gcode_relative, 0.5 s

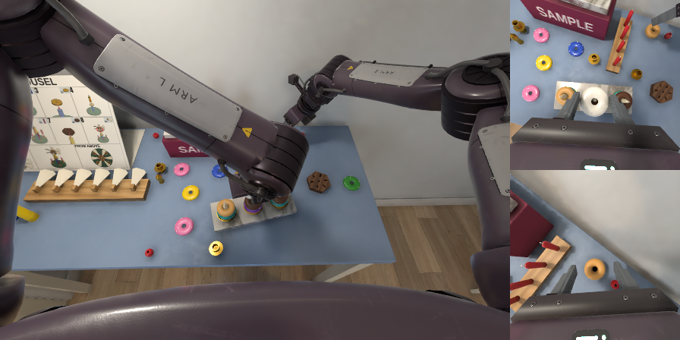R 698 -146 71, 31 28 -91, 67 -74 0, 68. L 402 -6 147, 41 9 -91, 21 -98 0, 56. Base. Head -2 56. Camera 128 -4 633, 55 -2 -83, -4 -100 0

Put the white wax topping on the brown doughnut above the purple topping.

T2 G91 G1 X1.0 Y-2.3 Z-14.9 A0.0 B0.0 C0.0 S53.3
